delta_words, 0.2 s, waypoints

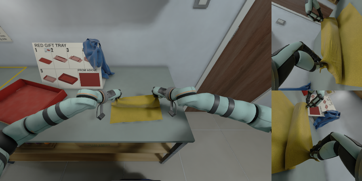R 112 447 380, 0 89 45, -80 -27 53, 0, tips 14 31 105, 20 39 105, 2 38 106. L -101 451 368, 1 89 45, -81 27 -52, 0, tips 11 -30 104, 15 -42 105, 3 -35 103. Base. Head 0 36. Camera 1315, 0 73 68, 100 0 0

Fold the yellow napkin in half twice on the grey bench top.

R up 14 away 14 tipnear 2t500520492i496489494m502494497 L left 1 up 12 away 14 tipnear 2 open 1t503484494i502512495m501502499 B500500500 E501501
